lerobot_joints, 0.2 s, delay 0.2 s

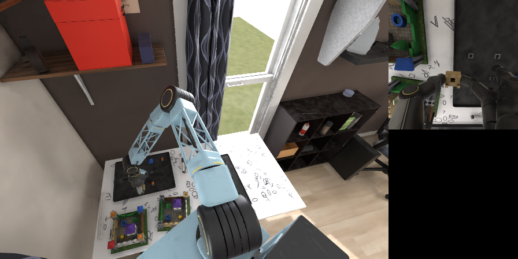R joints 22 81 38 103 89 -38 -78, 639 95 126, 0 -1 -100, 90 -43 1, 28, tips 0 -28 176, 30 95 176, 0 24 178, -30 95 176. Torso joints 789. Base. Camera 4 154 1231, 55 -43 -72, -62 -79 0
{"j1.pos": 22.5, "j2.pos": 80.5, "j3.pos": 38.4, "j4.pos": 102.9, "j5.pos": 88.6, "j6.pos": -38.4, "j7.pos": -77.7, "grip.pos": 18, "thumb_x.pos": 0.0, "thumb_y.pos": -27.6, "thumb_z.pos": 175.5, "index_x.pos": 30.3, "index_y.pos": 95.3, "index_z.pos": 176.3, "middle_x.pos": 0.0, "middle_y.pos": 23.8, "middle_z.pos": 177.6, "ring_x.pos": -30.3, "ring_y.pos": 95.0, "ring_z.pos": 176.4, "t1.pos": 788.8, "forward.pos": 0.0, "left.pos": 0.0, "turn_left.pos": 0.0}

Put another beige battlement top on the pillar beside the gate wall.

{"j1.pos": 23.9, "j2.pos": 77.9, "j3.pos": 36.9, "j4.pos": 115.4, "j5.pos": 76.9, "j6.pos": -38.1, "j7.pos": -59.2, "grip.pos": 9, "thumb_x.pos": 0.0, "thumb_y.pos": -14.3, "thumb_z.pos": 171.6, "index_x.pos": 30.3, "index_y.pos": 94.9, "index_z.pos": 176.5, "middle_x.pos": 0.0, "middle_y.pos": 3.6, "middle_z.pos": 170.5, "ring_x.pos": -30.3, "ring_y.pos": 94.6, "ring_z.pos": 176.6, "t1.pos": 787.5, "forward.pos": 0.2, "left.pos": 0.0, "turn_left.pos": 0.0}
